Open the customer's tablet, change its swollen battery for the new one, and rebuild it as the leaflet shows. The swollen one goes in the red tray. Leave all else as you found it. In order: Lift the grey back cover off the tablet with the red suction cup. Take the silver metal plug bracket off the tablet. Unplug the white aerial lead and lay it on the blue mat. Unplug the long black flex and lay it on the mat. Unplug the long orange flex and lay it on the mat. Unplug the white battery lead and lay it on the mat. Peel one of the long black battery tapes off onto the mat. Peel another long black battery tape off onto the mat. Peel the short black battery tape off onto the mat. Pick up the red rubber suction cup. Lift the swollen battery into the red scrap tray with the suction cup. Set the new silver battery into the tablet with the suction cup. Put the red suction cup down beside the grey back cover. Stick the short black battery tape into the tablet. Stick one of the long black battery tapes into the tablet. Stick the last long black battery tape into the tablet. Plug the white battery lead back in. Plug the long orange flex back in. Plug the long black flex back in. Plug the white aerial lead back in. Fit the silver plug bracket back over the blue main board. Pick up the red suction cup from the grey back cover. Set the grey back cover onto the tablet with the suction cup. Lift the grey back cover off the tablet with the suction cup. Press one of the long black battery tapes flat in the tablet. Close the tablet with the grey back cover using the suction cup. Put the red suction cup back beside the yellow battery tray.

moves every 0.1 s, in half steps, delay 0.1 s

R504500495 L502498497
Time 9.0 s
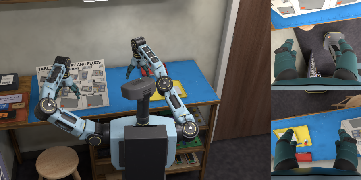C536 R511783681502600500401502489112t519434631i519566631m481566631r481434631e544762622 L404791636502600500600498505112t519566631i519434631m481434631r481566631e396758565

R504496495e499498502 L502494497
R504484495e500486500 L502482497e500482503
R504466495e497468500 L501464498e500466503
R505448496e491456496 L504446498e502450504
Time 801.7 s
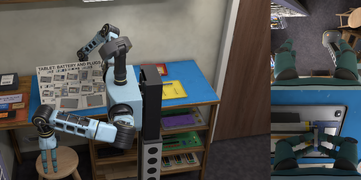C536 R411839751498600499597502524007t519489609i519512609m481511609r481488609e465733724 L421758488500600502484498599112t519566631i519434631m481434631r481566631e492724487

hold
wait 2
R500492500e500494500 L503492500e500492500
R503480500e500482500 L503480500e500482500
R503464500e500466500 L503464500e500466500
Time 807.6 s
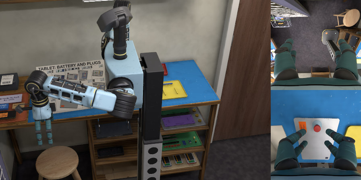C536 R482825728498600499597502526050t519467631i519533631m481533631r481468631e483695722 L421720488499600502484498599112t519566631i519434631m481434631r481566631e492687487

hold
hold
R503502500
R502508501
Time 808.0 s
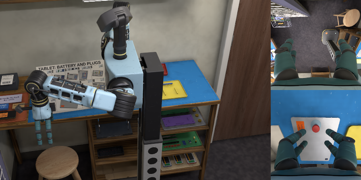C536 R482826728499600499597502526050t519467631i519533631m481533631r481468631e483696723 L421720488499600502484498599112t519566631i519434631m481434631r481566631e492687487

R502516501
R500522503
R500524503
R500524503
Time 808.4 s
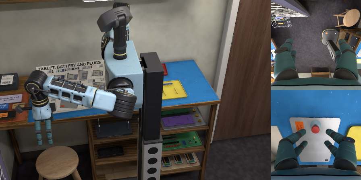C536 R482828728499600499597502526050t519467631i519533631m481533631r481468631e482699724 L421720488499600502484498599112t519566631i519434631m481434631r481566631e492687487

R502524501
R502526501
R502524501
R502518501
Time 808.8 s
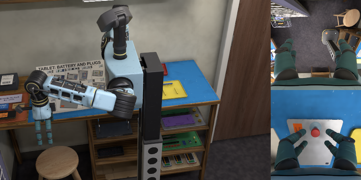C536 R482833728499600499597502526050t519467631i519533631m481533631r481468631e481703726 L421720488499600502484498599112t519566631i519434631m481434631r481566631e492687487

hold
hold
hold
hold
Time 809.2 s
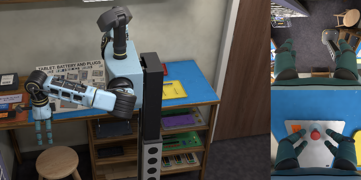C536 R482834728499600499597502526050t519467631i519533631m481533631r481468631e480704726 L421720488499600502484498599112t519566631i519434631m481434631r481566631e492687487

Rt500505499i500495500m500495500r500505500
R501500498500502500500
Rt500505500
Rt500504500i500496500m500496500r500505500
Rt500504500i500496500m500496500r500505500
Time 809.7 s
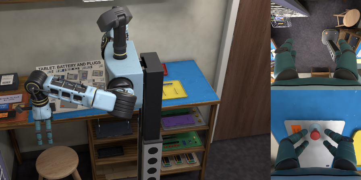C536 R482834728499600499597501525039t519473631i519528631m481528631r481472631e480704726 L421720488499600502484498599112t519566631i519434631m481434631r481566631e492687487

Rt500505500i500496500m500496500
Rt500504500i500496500m500496500r500505500
Rt500504500i500496500m500496500r500504500
Rt500504500i500496500m500496500r500504500
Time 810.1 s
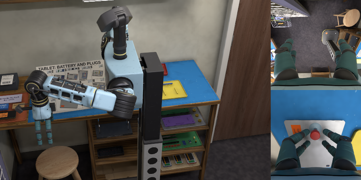C536 R482834728499600499597501525030t519478631i519524631m481524631r481477631e480704726 L421720488499600502484498599112t519566631i519434631m481434631r481566631e492687487

Rt500504500i500496500m500496500r500504500
Rt500504500i500496500m500496500r500504500
Rt500504500i500496500m500496500r500504500
Rt500504500i500496500m500496500r500504500
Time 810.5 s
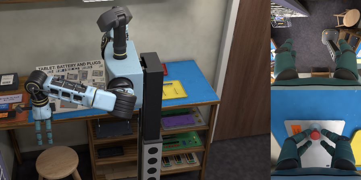C536 R482834728499600499597501525021t519483631i519520631m481520631r481482631e480704726 L421720488499600502484498599112t519566631i519434631m481434631r481566631e492687487

Rt500504500i500496500m500496500r500504500
Rt500504500i500496500m500496500r500504500
Rt500504500i500496500m500501500r500504500
Rt500504500i500502500r500504500
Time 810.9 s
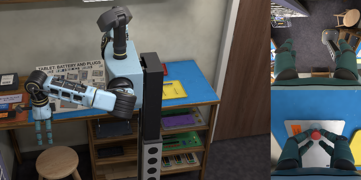C536 R482834728499600499597501525011t519488631i519515631m481515631r481486631e480704726 L421720488499600502484498599112t519566631i519434631m481434631r481566631e492687487

Rt500502500r500504500
Rt500504498i500492497m500492498r500506497
Rt500513493i500477490m500477490r500519490
Rt500521487i500465480m500466480r500530480
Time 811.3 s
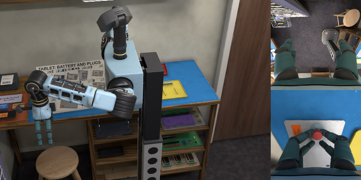C536 R482834728499600499597501525007t519491630i519514630m481509628r481495628e480704726 L421720488499600502484498599112t519566631i519434631m481434631r481566631e492687487

Rt500523486i500465478m500470480r500528480
Rt500522487i500465478m500473482r500526481
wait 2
R502496501
R502492501
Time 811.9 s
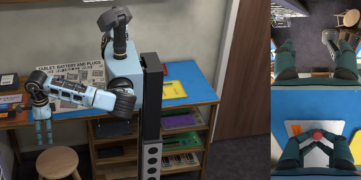C536 R482834728499600499597501525005t519492629i519513630m481507627r481497627e480704726 L421720488499600502484498599112t519566631i519434631m481434631r481566631e492687487

R502490501
R500488500
R500490500
R500490500
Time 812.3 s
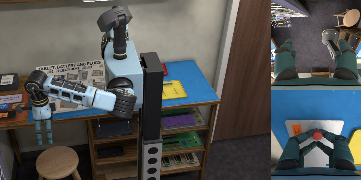C536 R482833728499600499597502525005t519492629i519513630m481507627r481497627e481702726 L421720488499600502484498599112t519566631i519434631m481434631r481566631e492687487

hold
R503496500
hold
hold
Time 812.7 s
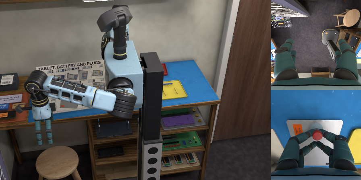C536 R482832728499600499597501525005t519492629i519513630m481507627r481497627e481702725 L421720488499600502484498599112t519566631i519434631m481434631r481566631e492687487

hold
R498498493500508500500
R495496486500516500500
R495494481500528500500
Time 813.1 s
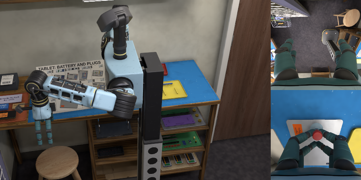C536 R482832728499600499598501521005t519492629i519513630m481507627r481497627e480701726 L421720488499600502484498599112t519566631i519434631m481434631r481566631e492687487

R496496479500536500500
R497498480500542500500
R499500482500542500500
R499500484500542500500
